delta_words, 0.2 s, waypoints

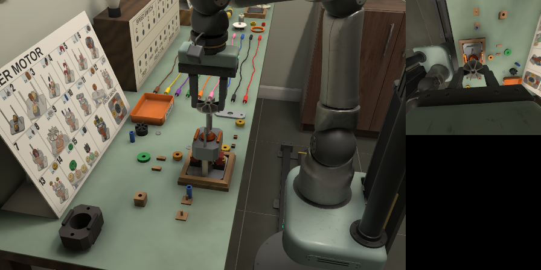R 11 408 687, -1 100 0, -98 -1 20, 45. Camera 597, 0 58 81, 100 0 0

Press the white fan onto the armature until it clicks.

R down 7 away 1 tipaway 0 close 10
